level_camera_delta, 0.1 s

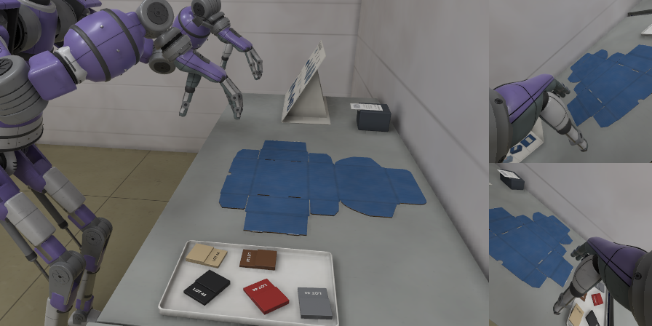R -74 268 864, 0 100 1, 100 0 2, 96, tips 15 -12 123, 21 106 124, 4 106 125, -13 107 122. L -16 271 1259, 0 100 0, -96 0 28, 96, tips 15 12 123, 21 -106 124, 4 -106 125, -13 -107 122. Base. Camera 1300, 0 41 91, 100 -1 0

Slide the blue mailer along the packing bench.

R500500500 L501497512500502500500t500500500 B500500500
